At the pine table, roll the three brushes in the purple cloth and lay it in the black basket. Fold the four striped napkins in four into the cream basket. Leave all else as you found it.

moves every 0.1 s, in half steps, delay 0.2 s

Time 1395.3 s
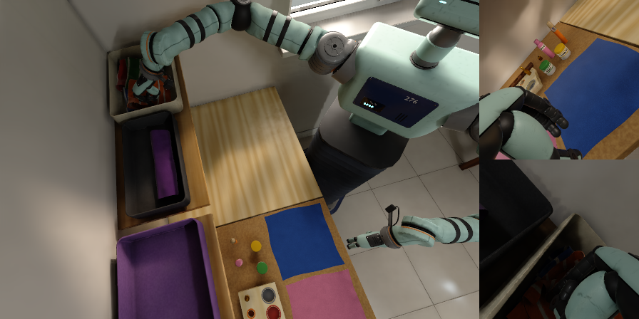C566 R417638365500600500403500477000t518537567i514541605m505537563e492604421 L586705259500600500596500528026t513480604i518441605m503442605e681673271

hold
R505496497497500501500
R508494496496500501500
R510494497496500499500
R510494497496500499500
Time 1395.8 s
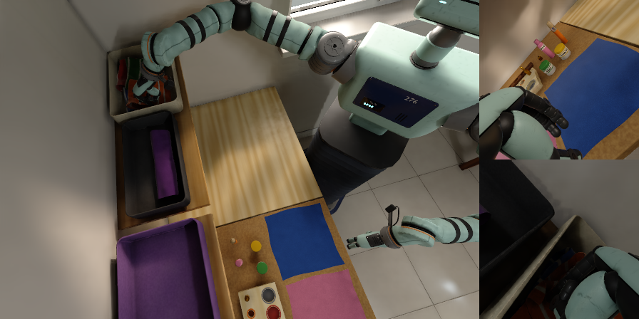C566 R417638364500600499403500477000t517537567i514541605m505537563e492604421 L586705259500600500596500528026t513480604i518441605m503442605e681673271

R510494495496500499500
R510494495496500499500
R510494497494500500500
R510494497
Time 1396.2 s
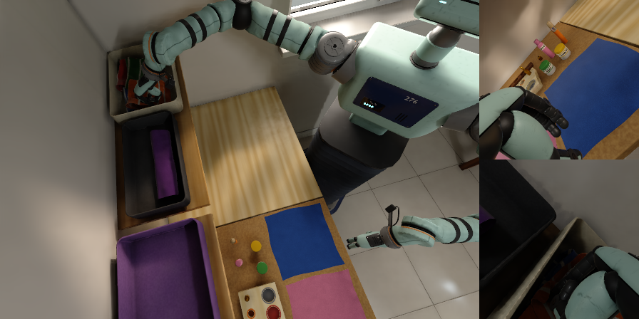C566 R419638363501600496403500477000t518537567i514541605m505537563e493604422 L586705259500600500596500528026t513480604i518441605m503442605e681673271

R510494495496500499500
R508494494494500498500
R508494494
R510494495496500499500
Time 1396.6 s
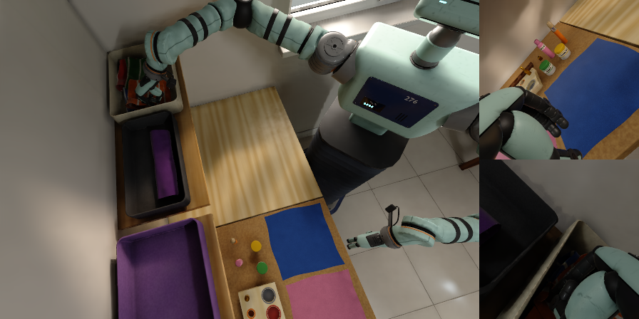C566 R420637362502600492403500477000t517537567i514541605m505537563e493604423 L586705259500600500596500528026t513480604i518441605m503442605e681673271

R508490496
R505488497
R505486497
R504486499
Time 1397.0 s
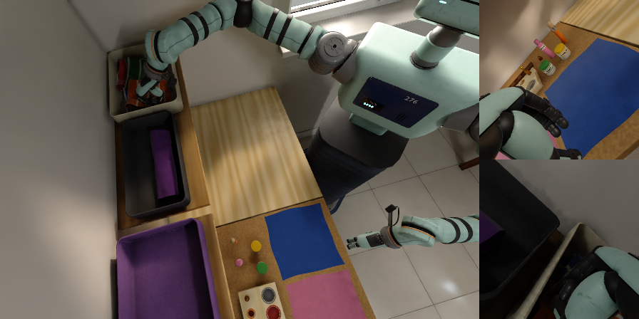C566 R421637361502599490403500477000t517537567i514541605m505537563e494604423 L586705259500600500596500528026t513480604i518441605m503442605e681673271

R504482501
R505480504501500503500
R504480506503500503500
R503480505503500503500
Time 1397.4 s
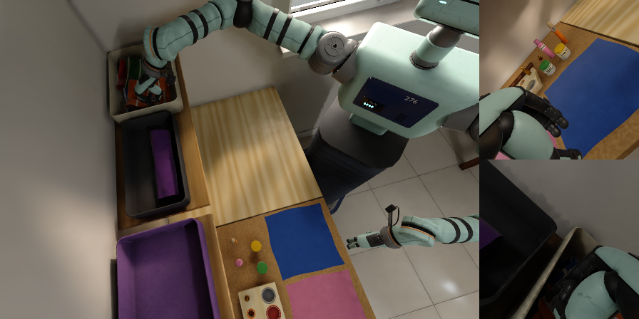C566 R421634360502599490403500477000t517537567i514541605m505537563e494603423 L586705259500600500596500528026t513480604i518441605m503442605e681673271

R503480505503500503500
R504480506
hold
hold
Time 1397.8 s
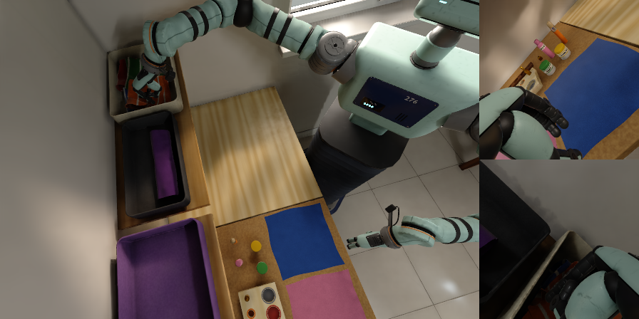C566 R421630362500600492403498477000t518537567i514541605m505537563e494603423 L586705259500600500596500528026t513480604i518441605m503442605e681673271

R502496501
hold
R503494503502500501500
R506482515504498506500
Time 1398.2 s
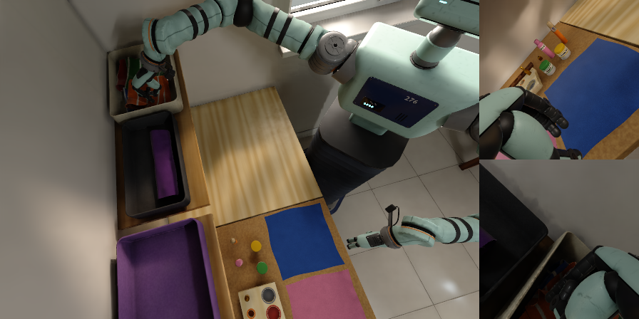C566 R421630362500600492403498477000t517537567i514541605m505537563e494602423 L586705259500600500596500528026t513480604i518441605m503442605e681673271

R506468527506498508500
R506462534506498508500
R505464535506498508500
R506470532504498508500
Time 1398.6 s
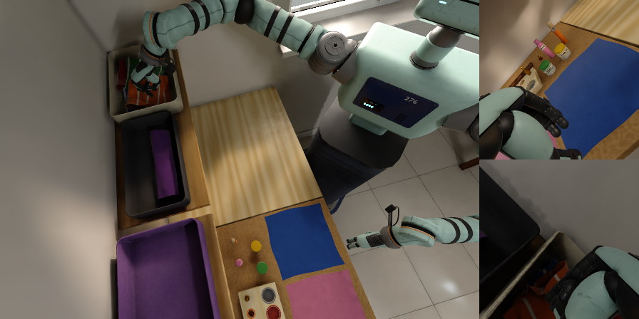C566 R421625366496600495403495476000t517537567i514541605m505537563e495601424 L586705259500600500596500528026t513480604i518441605m503442605e681673271

R507476530500496506500
R509478529500494506500
R511478529498496506500
R511476531498496506500
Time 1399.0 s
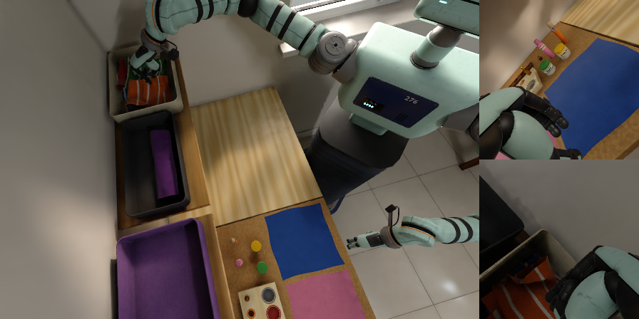C566 R422620373490600497404490473000t517537567i514541605m505537563e498599429 L586705259500600500596500528026t513480604i518441605m503442605e681673271

R509478529498496506500
R507486517
R504492506
hold
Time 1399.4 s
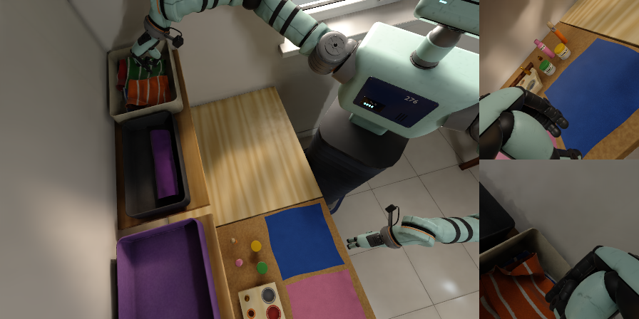C566 R423616379486599495405486471000t517537567i514541605m505537563e503597435 L587705259500600500596500528026t513480604i518441605m503442605e681673271

hold
R496512492501502496500
R488526485503504492500
R483532482503504492500
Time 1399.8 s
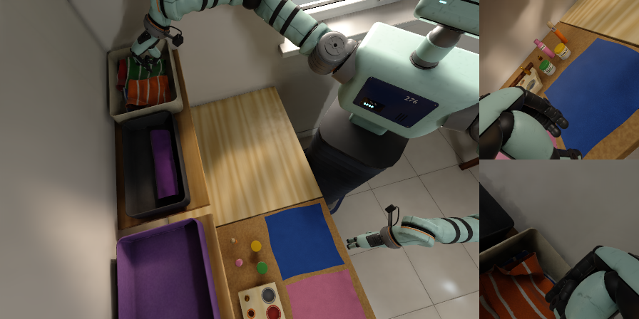C566 R423616379487599495405486471000t518537567i514541605m505537563e503597435 L586705259500600500596500528026t513480604i518441605m503442605e681673271

R483532482503504492500
R483530482503504492500
R485530482503504492500
R493528489502504494500
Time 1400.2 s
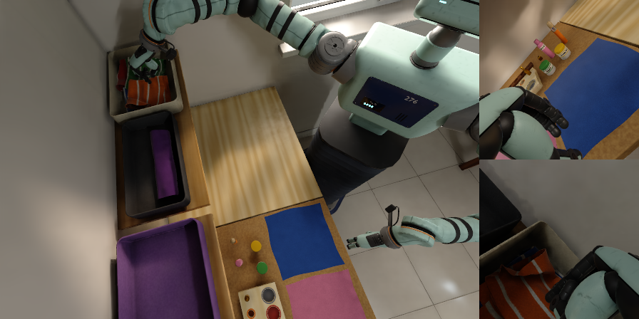C566 R419624375494600498404493474000t517537567i514541605m505537563e498600430 L586705259500600500596500528026t513480604i518441605m503442605e681673271

R499524497501502496500
R501522498501502498500
R501522498501502498500
R501522498
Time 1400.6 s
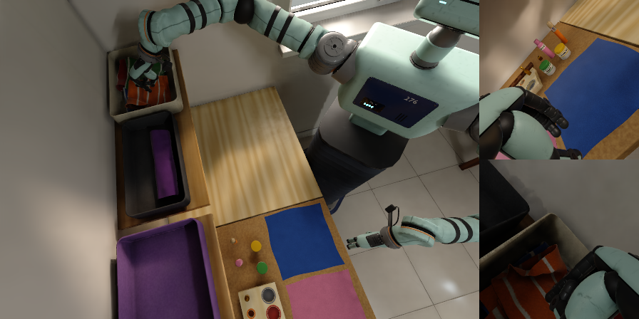C566 R417631373498600499403498476000t517537567i514541605m505537563e495602425 L586705259500600500596500528026t513480604i518441605m503442605e681673271

R499522497501502498500
R501516498
R502506501
R504502501
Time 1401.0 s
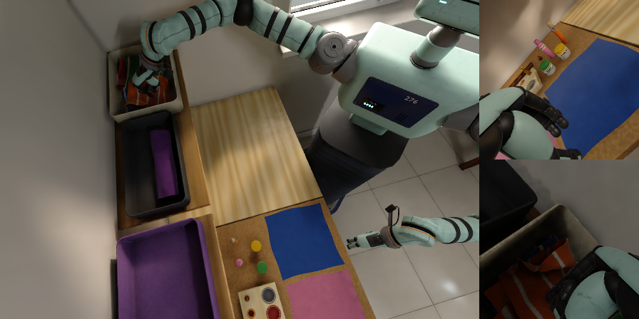C566 R416637372500600500403500477000t517537567i514541605m505537563e495603425 L586705259500600500596500528026t513480604i518441605m503442605e681673271

R506502502
R504504501
R504504501
R506500500
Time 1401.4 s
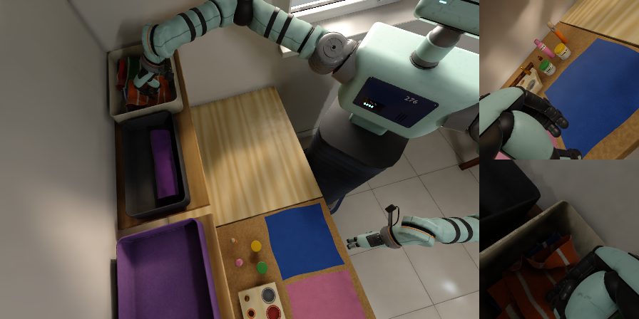C566 R416638372500600500403500477000t517537567i514541605m505537563e495603425 L586705259500600500596500528026t513480604i518441605m503442605e681673271

R510498501
R512496502
R511496504
R511496504i500499500
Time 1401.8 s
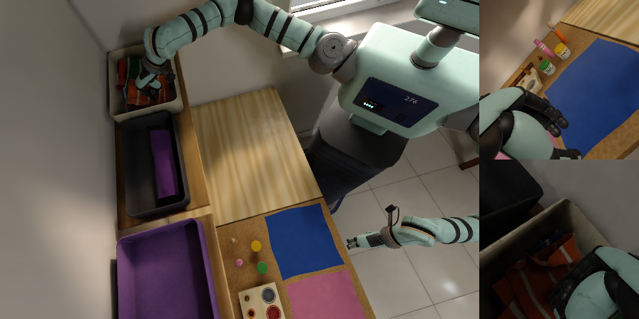C566 R417639372500600500403500477000t517537567i514541605m505537563e495603426 L586705259500600500596500528026t513480604i518441605m503442605e681673271

R512496502
hold
hold
hold
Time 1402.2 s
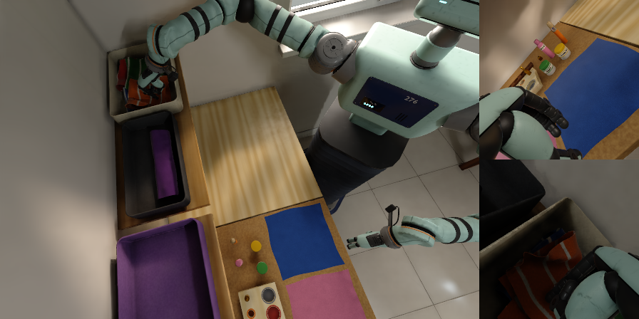C566 R419639373500600500403500477000t517537567i514540605m505537563e496603427 L586705259500600500596500528026t513480604i518441605m503442605e681673271

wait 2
R506496502
R509496503
R512496502
R512496502
R509496503
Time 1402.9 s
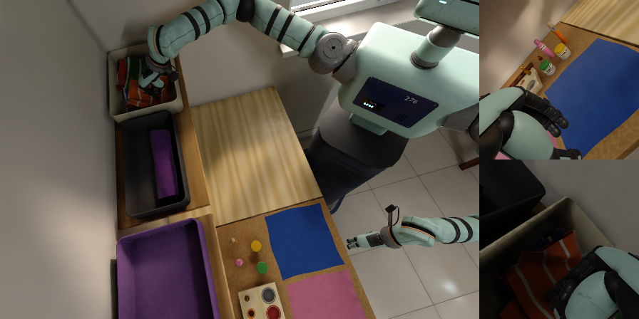C566 R419639373500600500403500477000t517537567i514540605m505537563e497602428 L586705259500600500596500528026t513480604i518441605m503442605e681673271

R509496503
hold
hold
hold
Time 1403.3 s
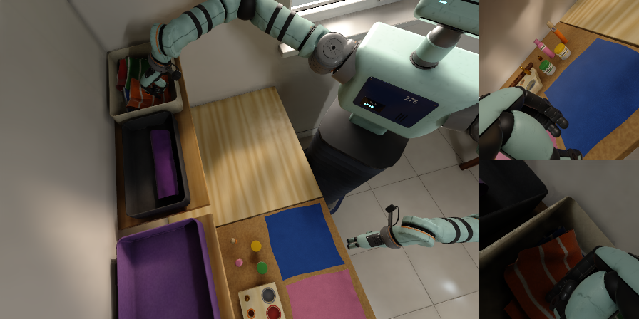C566 R421639373500600500403500477000t517537567i514540605m505537563e497602429 L586705259500600500596500528026t513480604i518441605m503442605e681673271

hold
R504492501
R504488501
R502484501
R502484501
R502486501
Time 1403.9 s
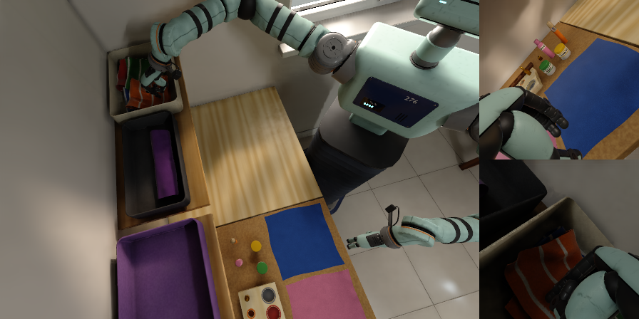C566 R421638374500600500403500477000t517537567i514540605m505537563e498601429 L586705259500600500596500528026t513480604i518441605m503442605e681673271

R504484501
R505474504499498502500
R504466506499498504500
R506462506499498504500
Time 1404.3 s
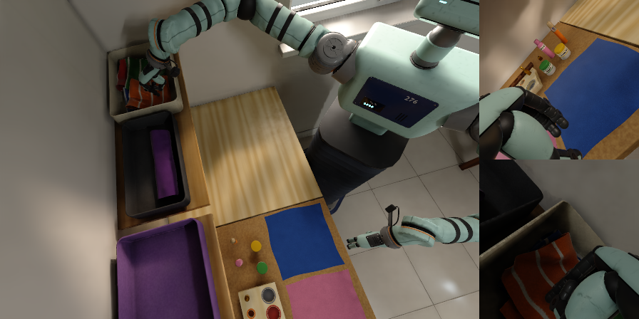C566 R421636374500600500403500477000t518537567i514540605m505537563e497601429 L586705259500600500596500528026t513480604i518441605m503442605e681673271

R507462504499498504500
R504462506498498506500
R506464508
R511466510500498506500
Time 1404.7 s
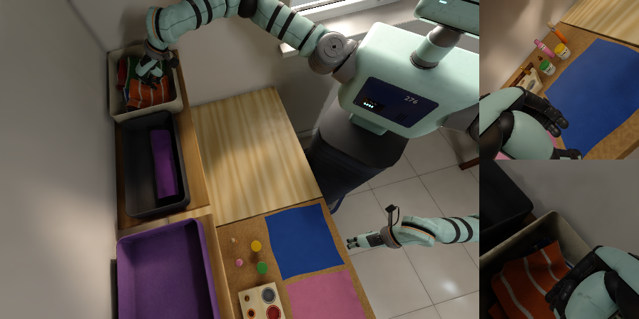C566 R422628375497600499403497476000t517537567i514540605m505537563e498600430 L586705259500600500596500528026t513480604i518441605m503442605e681673271

R515466511499496508500
R516466514497496508500
R516466516497496508500
R516466514497496508500
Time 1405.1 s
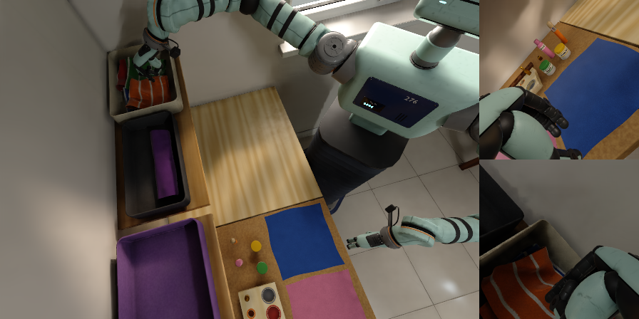C566 R423622376492600498404492474000t517537567i514540605m505537563e500599432 L586705259500600500596500528026t513480604i518441605m503442605e681673271

R516468514498496506500
R512480508499496504500
hold
R502496501
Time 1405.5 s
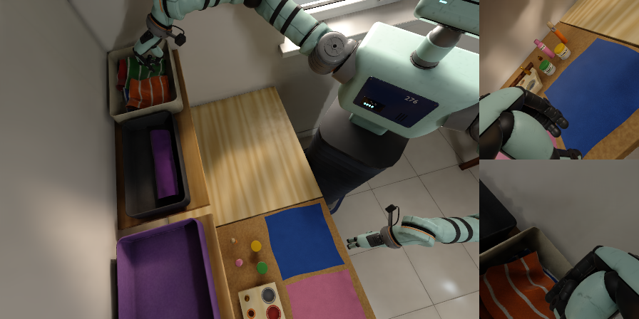C566 R425615380487599496405486471000t517537567i514540605m505537563e504597436 L586705259500600500596500528026t513480604i518441605m503442605e681673271

hold
hold
Rt500500507i499507502m500500503
Rt499494523i499523504m500501517
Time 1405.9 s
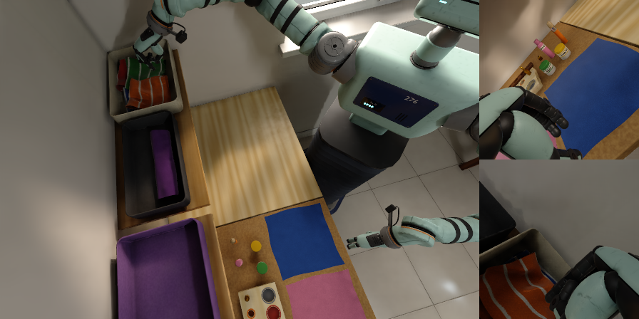C566 R426614380487599496406486470000t517537567i514540605m505537563e504596437 L586705259500600500596500528026t513480604i518441605m503442605e681673271

Rt497474536i501539502m499519535
Rt496455529i503537499m498546538
Rt496458515i504529496m499546526
Rt498474502i503516496m500534509
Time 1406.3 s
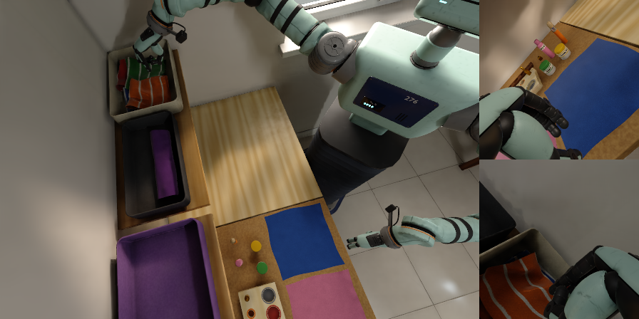C566 R426614380487599495406486470003t516533588i513560608m505538580e505596437 L586705259500600500596500528026t513480604i518441605m503442605e681673271

Rt499489499m500518501
Rt500495499
Rm500505500
hold
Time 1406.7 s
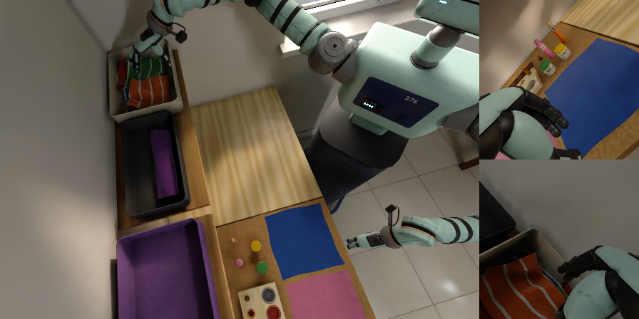C566 R426614380487599495406486470080t513492604i517586605m503585606e504596437 L586705259500600500596500528026t513480604i518441605m503442605e681673271

R507494498 Lt500503500i500497500m500497500
R518488483 Lt500508500i500492500m500492500
R532482469500498500500 Lt500513500i500487500m500486500
R541480461500496500500 Lt500517500i500483500m500484500
